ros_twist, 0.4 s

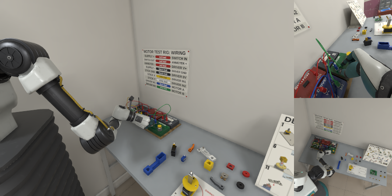R 306 -591 66, 50 -58 -64, -75 -66 0, 1, tips 14 35 125, 16 57 127, 6 45 63, -10 42 56, -22 42 51. Base. Camera -463 -476 580, 91 -11 -41, -15 -99 -7

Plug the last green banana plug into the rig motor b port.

twist: {linear: {x: -0.001, y: 0.002, z: -0.012}, angular: {x: 0.00, y: 0.00, z: 0.00}}
gripper: {position: 0.000}
thumb: {thumb_x: 0.000, thumb_y: 0.000, thumb_z: 0.000}
index: {index_x: 0.000, index_y: 0.000, index_z: 0.000}
middle: {middle_x: 0.000, middle_y: 0.000, middle_z: 0.000}
ring: {ring_x: 0.000, ring_y: 0.000, ring_z: 0.000}
little: {little_x: 0.000, little_y: 0.000, little_z: 0.000}
cmd_vel: {linear: {x: 0.000, y: 0.000}, angular: {z: 0.000}}
